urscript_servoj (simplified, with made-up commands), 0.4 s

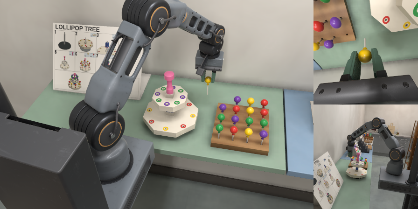R joints 24 36 92 0 52 150, 519 -201 164, 0 0 -100, -11 99 0, 26. Torso joints 536. Base. Camera -426 -391 894, 68 30 -67, 35 -94 -6
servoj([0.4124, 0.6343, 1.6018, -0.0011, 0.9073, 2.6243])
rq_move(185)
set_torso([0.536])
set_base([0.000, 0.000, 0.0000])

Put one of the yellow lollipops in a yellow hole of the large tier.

servoj([0.2071, 0.5147, 1.8139, 0.0046, 0.8182, 2.8254])
rq_move(201)
set_base([0.000, 0.000, 0.0002])
